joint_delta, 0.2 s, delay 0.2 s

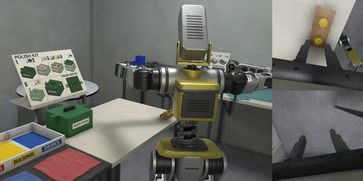R joints 123 84 -113 141 -80 94 -98, 271 -287 163, 0 0 -100, 42 91 0, 60. L joints 88 24 -96 103 -94 84 44, 400 47 74, 0 0 -100, -58 -81 -1, 38. Torso joints 425. Base. Camera -1132 303 610, 96 -4 -27, -3 -100 4

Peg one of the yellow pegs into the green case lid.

L493496496493497495492503 B500500500
